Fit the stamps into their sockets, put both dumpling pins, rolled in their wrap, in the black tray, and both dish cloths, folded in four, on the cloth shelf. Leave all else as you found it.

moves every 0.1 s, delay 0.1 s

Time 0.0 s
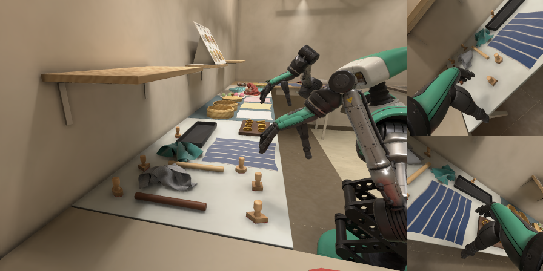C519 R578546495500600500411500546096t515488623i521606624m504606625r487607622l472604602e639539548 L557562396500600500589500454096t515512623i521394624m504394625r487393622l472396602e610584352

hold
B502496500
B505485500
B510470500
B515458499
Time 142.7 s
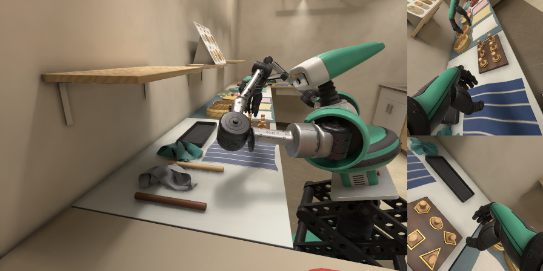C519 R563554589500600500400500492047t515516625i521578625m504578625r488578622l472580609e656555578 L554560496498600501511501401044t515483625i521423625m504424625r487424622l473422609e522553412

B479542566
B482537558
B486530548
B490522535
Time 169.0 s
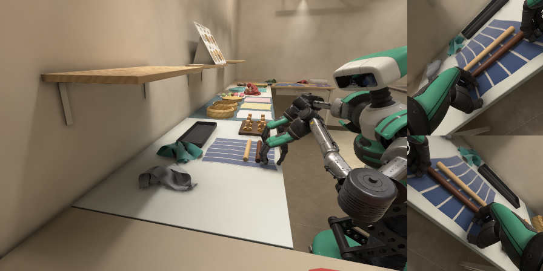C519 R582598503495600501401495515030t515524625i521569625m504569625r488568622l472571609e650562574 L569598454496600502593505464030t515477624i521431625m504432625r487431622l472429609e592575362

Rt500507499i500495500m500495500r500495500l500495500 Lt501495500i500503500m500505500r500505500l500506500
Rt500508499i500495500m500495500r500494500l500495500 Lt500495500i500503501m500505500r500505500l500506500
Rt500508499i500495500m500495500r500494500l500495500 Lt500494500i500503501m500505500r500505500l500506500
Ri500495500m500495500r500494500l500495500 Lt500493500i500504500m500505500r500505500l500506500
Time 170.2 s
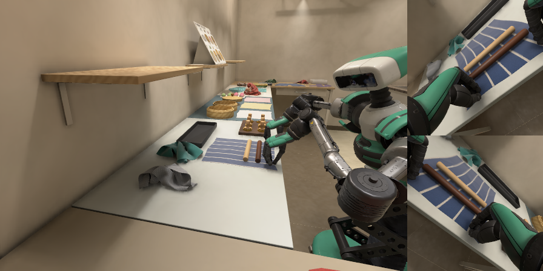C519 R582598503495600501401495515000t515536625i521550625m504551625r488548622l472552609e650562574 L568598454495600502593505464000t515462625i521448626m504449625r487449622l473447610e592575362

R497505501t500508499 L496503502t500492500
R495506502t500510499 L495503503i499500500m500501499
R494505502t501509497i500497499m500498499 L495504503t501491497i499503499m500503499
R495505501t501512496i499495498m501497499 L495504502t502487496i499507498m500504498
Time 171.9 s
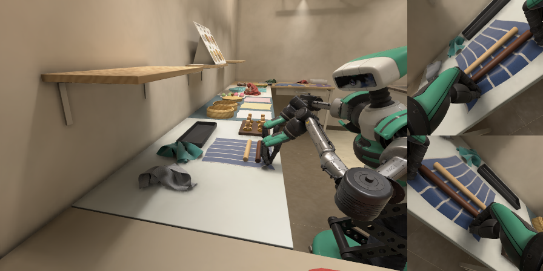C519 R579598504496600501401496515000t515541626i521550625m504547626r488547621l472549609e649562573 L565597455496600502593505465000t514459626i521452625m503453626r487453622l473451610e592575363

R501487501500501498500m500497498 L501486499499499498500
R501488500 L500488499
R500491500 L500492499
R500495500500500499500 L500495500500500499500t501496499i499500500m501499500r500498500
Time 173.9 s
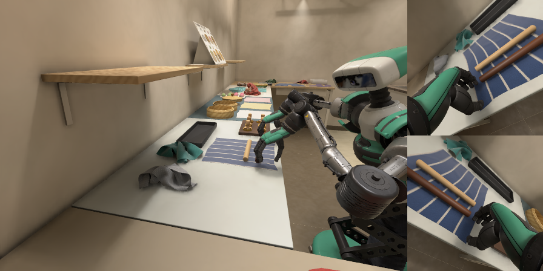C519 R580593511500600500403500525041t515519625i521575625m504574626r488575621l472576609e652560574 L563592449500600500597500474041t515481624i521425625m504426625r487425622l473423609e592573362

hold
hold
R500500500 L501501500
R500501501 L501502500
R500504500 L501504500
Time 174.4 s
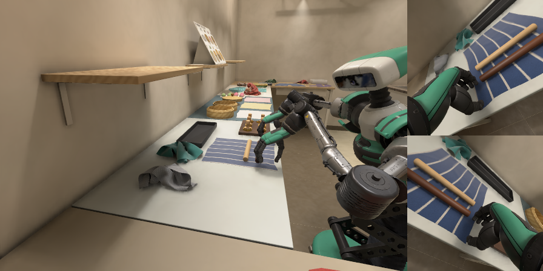C519 R580593511500600500403500526041t515519625i521575625m504574626r488575621l472576609e652561574 L563593449500600499597500474041t515481624i521425625m504426625r487425622l473423609e592573361

R500506499 L501506500
R500508499 L500508500
R499509499 L499508500e502500497
R499508499 L500508501
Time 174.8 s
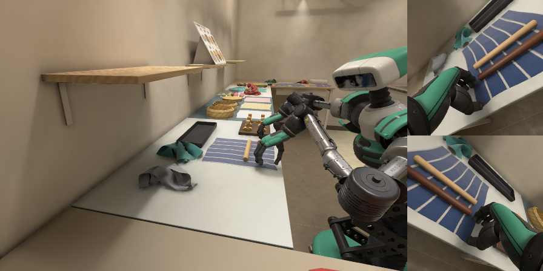C519 R579596511500600500403501526041t515519625i521575625m504574626r488575621l472577609e652562574 L563596449500600499597500474041t515481624i521425625m504426625r487425622l473423609e593574361

R499506499 L500506501
R499504499 L501505501
R500503500 L501503500
Rt501500500m500501500
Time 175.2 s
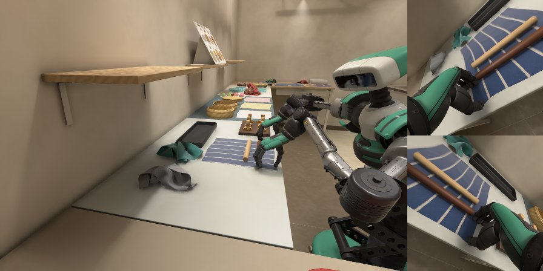C519 R579598511500600500403500526041t514519624i521575625m504574625r488575621l472577609e652563574 L563598449500600500597500474041t515481624i521425625m504426625r487425622l473423609e593574360

R500503500
Rt501500500m500501500 Li500501500
hold
Rt501503500i500497500m500498500r500497500l500497500 Lt500498500i500503500m500502500r500503500l500503500
Rt501505500i500495500m500496500r500495500l500495500 Lt500495500i500505500m500505500r500505500l500505500
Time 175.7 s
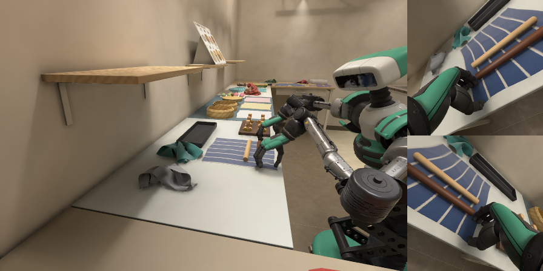C519 R579598511500600500403500526041t514519624i521575625m504574625r488575621l472576609e652563574 L563598449500600500597500474041t515481624i521425625m504426625r487425622l473423609e593574360

Rm500496500 Ll500505500
Rt500505500i500495500m500496500r500495500l500495500 L499502500t500496500i500505500m500505500r500505500l500505500
Rt500505500i500495500m500496500r500495500l500495500 Lt500497500i500505500m500505500r500505500l500505500
R499502501i500495500m500496500r500495500l500495500 L499501501t500497500i500505500m500505500r500505500l500505500
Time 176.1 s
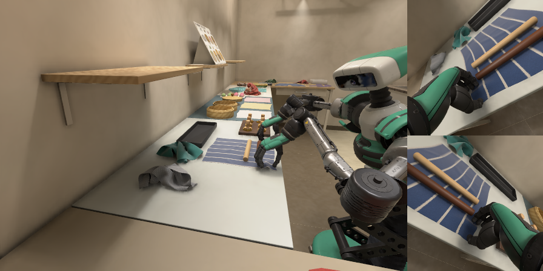C519 R579598510500600500403500526032t515522624i521569625m504569625r488569621l472570609e652563574 L563598449500600500597500474031t515476624i521430625m504431625r487431622l473429609e593574360

Rt500505500i500495500m500496500r500495500l500495500 L498502501t500496500i500505500m500505500r500505500l500505500
R498502501t500505500i500495500m500496500r500495500l501494500 Lt500496500i500505500m500505500r500505500l500505500
R498502500t500505500i500495500m500496500r500495500l501494500 L499502500t500496500i500505500m500505500r500505500l500505500
R498502501t500505500i500494500m500496500r500495500l500494500 L499502500t500496500i500505500m500505500r500505500l500505500
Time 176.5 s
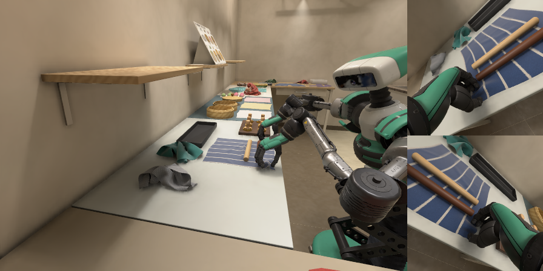C519 R578598511500600500403500526022t514527625i521564626m504564625r488562621l472564609e651563574 L562598449500600500597500474021t515472624i521435625m504437625r487437622l472436609e593574361

Rt501505500i500494500m500496500r500495500l500495500 L498502500t500496500i500505500m500505500r500505500l500505500
R499503501t501505500i500494500m500496500r500495500l500495500 L498502501t500496500i500505500m500505500r500505500l500505500
R499503501t500505500i500494500m500496501r500495500l500494500 L498502501t500496500i500505500m500505500r500505500l500505500
Rt500505500i500494500m500496501r500495500l500494500 L498502501t500496500i500505500m500505500r500505500l500505500
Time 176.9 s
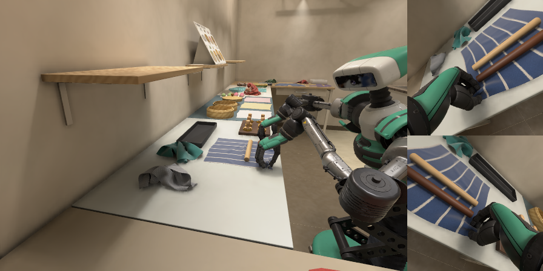C519 R578598511500600500403500526011t515532625i521558626m504559625r488556622l472557609e651563574 L561598449500600500597500474011t515468624i521441625m504443625r487443622l472442609e593574361

R499503500t500505500i500493499m500495500r500495500l500494500 L498501501t500495500i500505500m500505500r500505500l500505500
R499503501t500506500i500493499m500494500r500495500l500495500e500497500 Lt500495500i500505500m500505500r500505500l500505500
R499503501t500506500i500494499m500495500r500495500 L499501500t500495500i500505500m500505500r500505500l500505500
R499503501t500506500i500495499m500495500r500496500 L498501500t500495500i500505499m500505500r500505500
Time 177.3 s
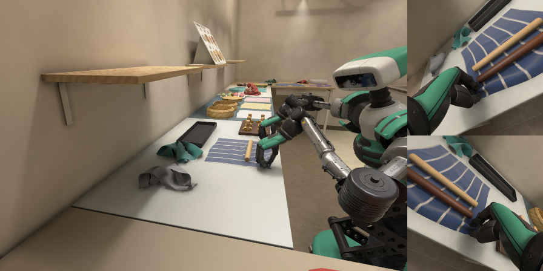C519 R577598511500600500403500526000t515537625i521551626m504553626r488550622l472550610e651562574 L561598450500600500597500474000t515463624i521447626m504449625r487449622l472448609e593574361

R498503500t500502500m500494500 Lt500494500i500506499
R498503501t501507498m500498499 L498502500t500493500
Rt502513496i499494498m500497498 L498502500t500494498i499503499
R499504501t502515496i499494498 Lt500488496i499506498m500503498
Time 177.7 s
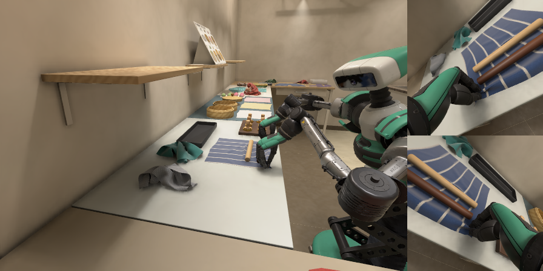C519 R577598511500600500403500526000t514537626i521549625m504550626r488547622l472549610e651562574 L560598450500600500597500474000t515463626i522450626m504452626r487453622l472451609e593574361

R498503501 L499502500t501485495i499508497m500504498
Rt502514496
hold
hold
Rt502516495i500492497m500496498 L499501500t501484495i498509497
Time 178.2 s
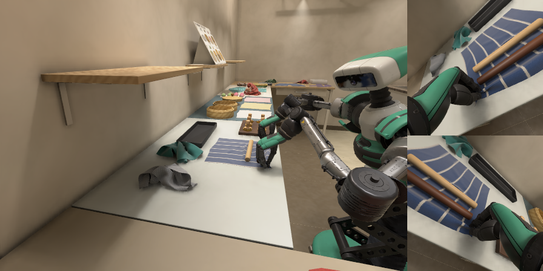C519 R576598511500600500403500526000t514538626i521550626m504550626r488547622l472549610e651562574 L560598450500600500597500474000t516462626i522449626m504453626r487453622l472451609e593574362

R500501501t503522491i499488495m500495497 L499500500t501478492i497512495m501506497
R499499501500500499500t503525490i499487494m501494497 L499498500500500499500t502475490i497514494
R499497501 L499496500
R500494501500500499500 L499494500500500499500t503474490
R500492501500500498500 L499492500500500499500
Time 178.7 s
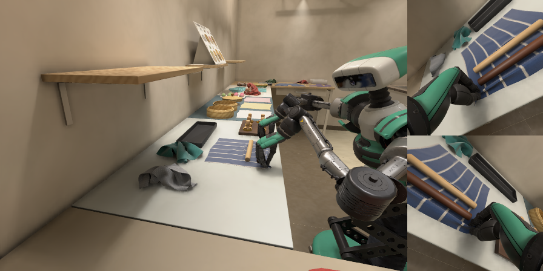C519 R576597512502600500403502526000t515540625i524550626m504550626r488547622l472549610e650562574 L560597450501600500597499474000t514462626i518450625m504453626r487453622l472451609e592574362

R498491501499500498500i495487495 L498491500499500498500
R497492501499500498500 L497492500499500497500m500507496
R495493502499500497500 L495493501499500497500
R494493503499500496500i499485494 L494494501499500496500
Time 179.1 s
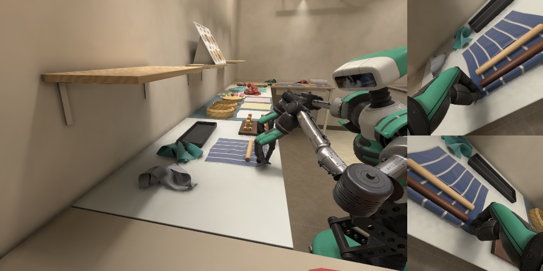C519 R575594512505600498403505526000t513541625i519551626m504550626r488547622l472549610e649560573 L559593450505600499596495474000t513461625i518449626m504452626r487453622l472451609e591573364

R493494503499500495500 L493494501499500495500
R493495502499500495500 L493495502499500495500
R492496502499500496500 L492496502499500496500
R492497502499500496500 L492495502498500496500
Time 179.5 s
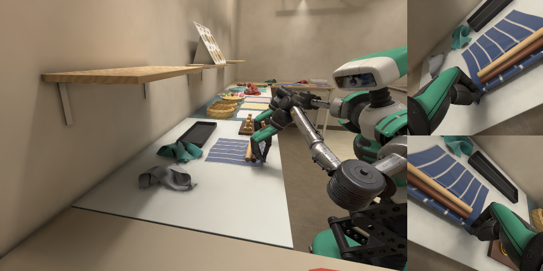C519 R572591513512599497404512525000t512540625i517551626m504550626r488547622l472549610e646559571 L556591451512599497596488474000t513461625i518449626m503452626r487453622l472451609e589572367

R493497503499500495500 L491495501498500495500
R492497503499500495500 L491497502499500495500
R491498503499500495500 L492498502499500495500
R491499503498500495500 L492498502498500495500
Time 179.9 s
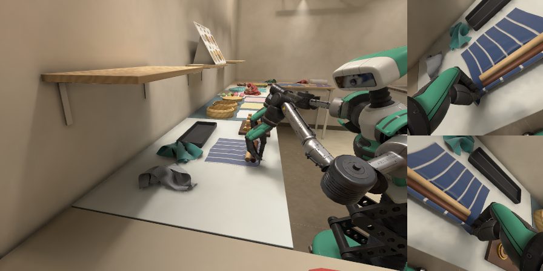C519 R569590514519598495405520525000t512540625i517551626m504551626r488547622l472549610e642559569 L552589452519598495595480475000t513461625i518449626m503452626r487453622l472451609e587571371

R492499503498500495500 L491498502498500495500
R492499503499500495500 L492499502499500495500
R491499503499500495500 L491500502499500495500
R491500503499500494500 L491500502498500495500
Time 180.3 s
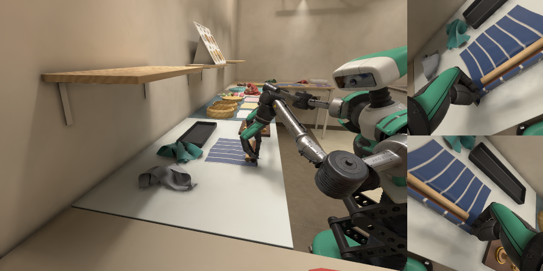C519 R565589515527596493407528524000t513540625i517552626m504551626r488547622l472549610e639558567 L549589453527596493593472475000t513461625i518449626m503452626r487453622l472451609e585570375

R492501503499500494500 L491500502498500495500
R492501503499500495500 L490501503499500495500
R492501503498500495500e492496494 L490502502499500495500e497495508
R491501502498500495500 L491503501498500495500
